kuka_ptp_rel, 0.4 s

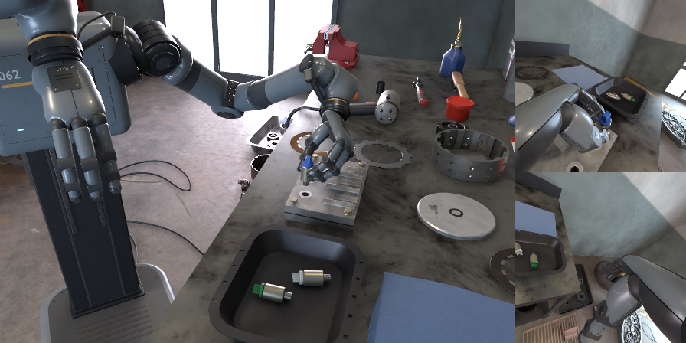R joints 97 46 -57 101 -108 98 -108, 494 34 254, 0 0 -100, 100 0 0, 96, tips 17 -13 122, 29 106 124, 6 107 125, -18 107 121. L joints -23 43 45 120 99 -77 20, 411 429 96, 11 -76 -65, -99 -14 -1, 17, tips 16 -29 123, 25 -63 124, 6 -62 124, -13 -41 58. Torso joints 549. Camera 1045 9 556, -77 37 -53, 43 90 0

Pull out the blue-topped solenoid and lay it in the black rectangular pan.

R: PTP_REL {A1 -0.04, A2 0.01, A3 -0.01, A4 -0.05, A5 -0.01, A6 -0.05, A7 -0.06}
L: PTP_REL {A1 1.12, A2 0.93, A3 -1.22, A4 0.50, A5 -1.15, A6 0.68, A7 -1.25}
L: GRIP(1.7)
